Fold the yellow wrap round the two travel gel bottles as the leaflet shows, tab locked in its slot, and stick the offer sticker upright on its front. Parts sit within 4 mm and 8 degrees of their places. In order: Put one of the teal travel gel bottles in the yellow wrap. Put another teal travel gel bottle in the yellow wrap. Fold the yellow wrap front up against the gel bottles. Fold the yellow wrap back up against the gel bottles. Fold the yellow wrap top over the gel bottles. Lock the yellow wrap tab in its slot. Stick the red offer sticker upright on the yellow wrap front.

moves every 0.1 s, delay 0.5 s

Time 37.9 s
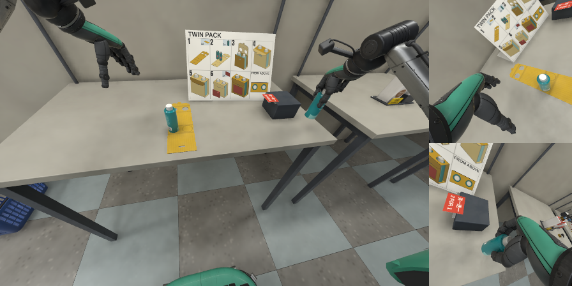C546 R593564366501600501532499595032t515520624i524566625m506568626r490542556l478541551e614552270 L431549360501600495468496405096t515512623i521394624m504394625r487393622l472396602e404544270 E488532

R445498495500490500500e480504519
R445500497500490500500
R445501499500490500500
R445503500500490500500
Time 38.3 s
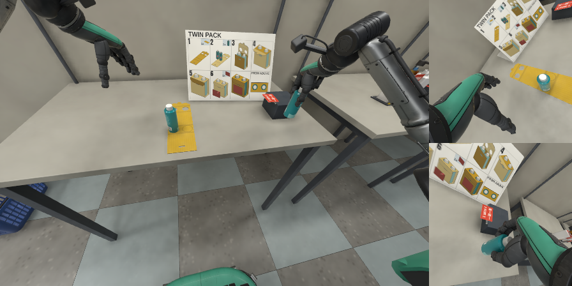C546 R570562362501600501518499598032t515520624i524566625m506568626r490542556l478541551e608555276 L431549360501600495468496405096t515512623i521394624m504394625r487393622l472396602e404544270 E488532

R445504499500490500500
R445505499500490500500
R444505499501490500500
R444504500501490500500
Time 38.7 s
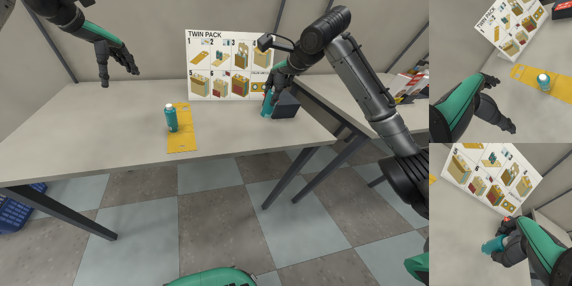C546 R546561361502600501504499600032t515520624i524566625m506568626r490542556l478541551e599557285 L431549360501600495468496405096t515512623i521394624m504394625r487393622l472396602e404543270 E488532

R444503500500490501500
R444504500500490501500e466496512
R444505500501490500500
R447507500501490500500
